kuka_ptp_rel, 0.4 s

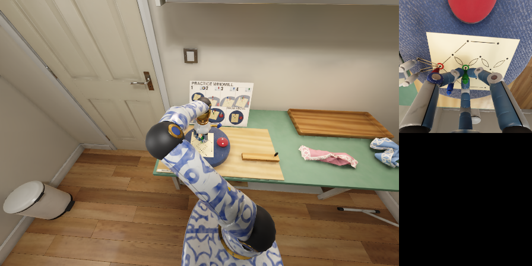R joints -63 55 -68 102 -123 -65 5, 507 135 895, 0 0 -100, -87 50 0, 8, tips 0 -12 147, 10 6 146, -10 6 147. Torso joints 520. Base. Head 0 50. Camera 17 151 1539, 64 0 -77, 0 -100 0

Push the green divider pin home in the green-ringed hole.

PTP_REL {A1 -0.04, A2 -0.03, A3 -0.03, A4 0.05, A5 -0.01, A6 0.02, A7 -0.01}
GRIP(13.5)
SET_thumb({thumb_x 0.0, thumb_y -6.6, thumb_z 1.4})
SET_index({index_x 5.8, index_y 3.4, index_z 1.5})
SET_middle({middle_x -7.1, middle_y 4.2, middle_z 2.4})
